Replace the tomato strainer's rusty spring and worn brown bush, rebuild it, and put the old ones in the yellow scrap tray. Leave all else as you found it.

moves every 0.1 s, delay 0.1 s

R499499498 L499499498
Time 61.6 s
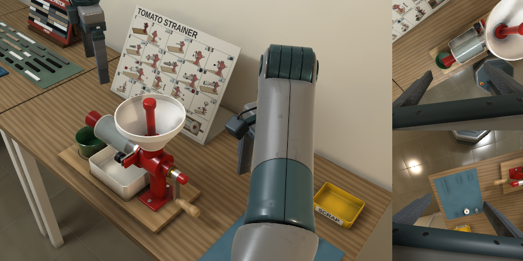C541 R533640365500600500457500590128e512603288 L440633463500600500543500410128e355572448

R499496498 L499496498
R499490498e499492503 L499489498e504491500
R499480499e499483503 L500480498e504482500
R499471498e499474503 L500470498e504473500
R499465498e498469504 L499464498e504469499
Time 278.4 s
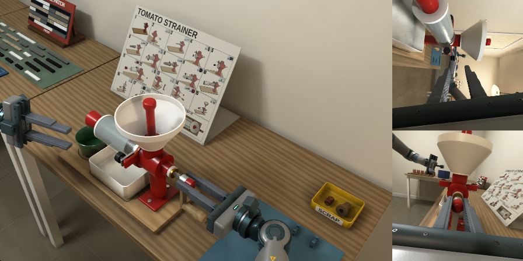C541 R495683415424500565565500576025e523692289 L423666432594508467514402516036e278646434

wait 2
R495499503
R490499508
R486499511
R484499512
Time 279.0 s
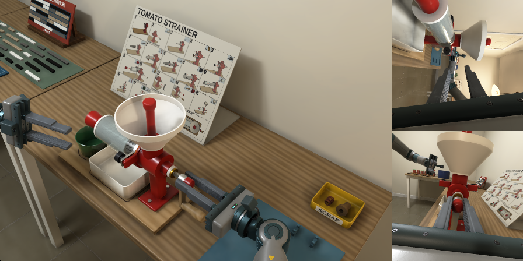C541 R494683416424500565565500576025e523692290 L423666432594508467514402516036e278646434

R485499511
R482500513
R479500516
R476499518
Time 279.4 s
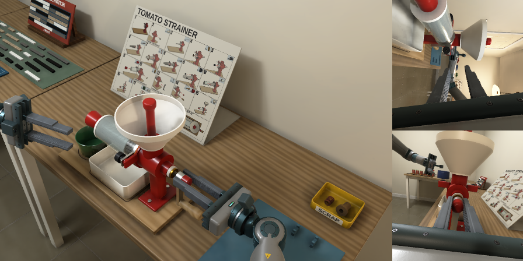C541 R493682417425499566566500575025e522692291 L424666431594508466514402516036e279646434

R477499517
R483499512500501499500
R497499501500500500500
hold
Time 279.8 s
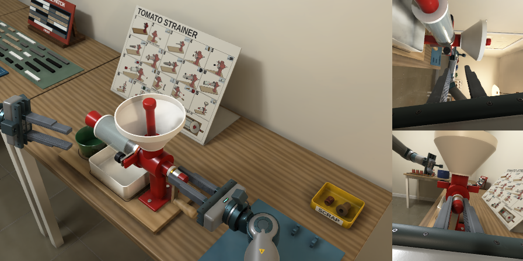C541 R490683419424500566566500576025e522693293 L423666432594508467514402516036e278646434

hold
hold
hold
R497499501
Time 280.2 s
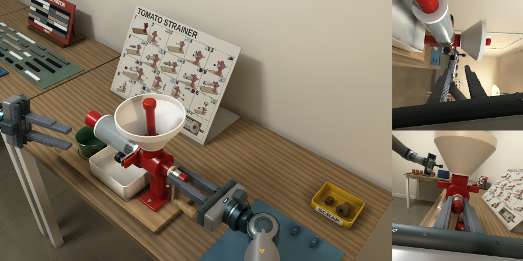C541 R490683419424500565565500576025e522693293 L423666432594508467514402516036e278646434

hold
R498499500
R499499499
R500499498
R499499499
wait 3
R500499499
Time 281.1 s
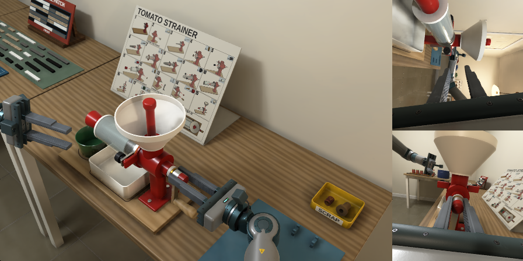C541 R490683419424500565565500576025e522693293 L423666432594508467514402516036e278646434

hold
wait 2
R500499499500500500515
R500499499500500500508
R500499498
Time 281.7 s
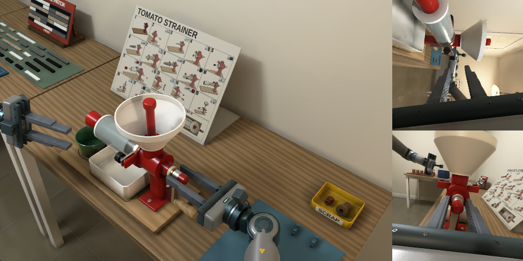C541 R490683419424500565565500576040e522693293 L423666432594508467514402516036e278646434

R504499495
R508499490
R511499488
R512499487
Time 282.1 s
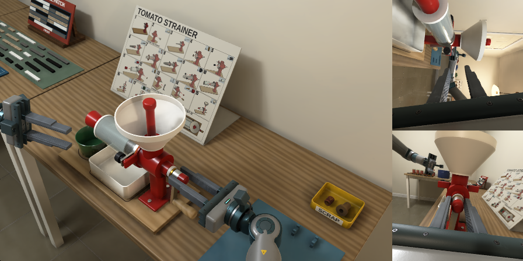C541 R491683418424500565565500576033e522692292 L423666432594508467514402516036e278646434

R509499490
hold
R502499497
R501499498500500500467
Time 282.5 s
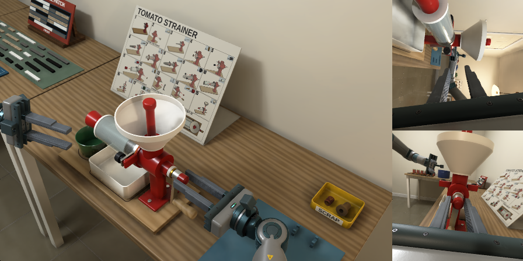C541 R494683415424500565565500576033e523692290 L423666432594508467514402516036e278646434

hold
R500499499
hold
hold
hold
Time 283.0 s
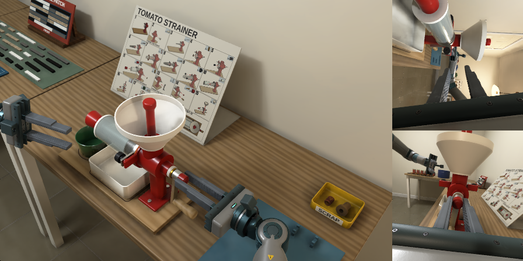C541 R494682415424500565565500576025e523692289 L423666432594508467514402516036e278646434

R497499501
R495499502
R493499504
R492499506
R489499508
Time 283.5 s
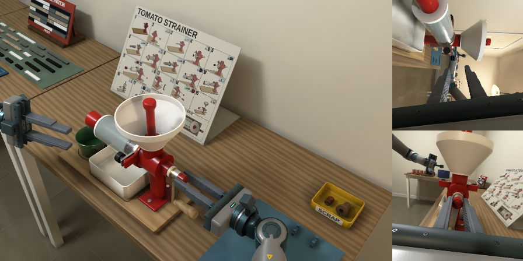C541 R494682416424500566566500576025e523692290 L423666432594508467514402516036e278646434

R487499509
hold
hold
hold
